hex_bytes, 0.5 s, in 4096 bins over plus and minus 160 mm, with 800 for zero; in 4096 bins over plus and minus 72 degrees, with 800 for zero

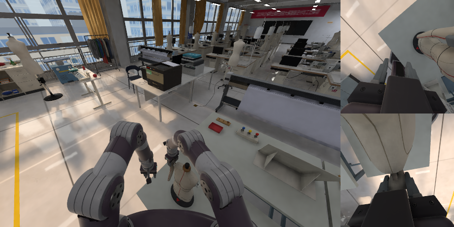R 12 805 444, 0 100 1, -69 0 -72, 42. L -129 780 339, 0 100 0, 100 0 1, 47. Base. Camera 1176, 0 62 79, 100 0 0

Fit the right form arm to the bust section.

7F6804876800800800ACD8008008008008008007F7800800800
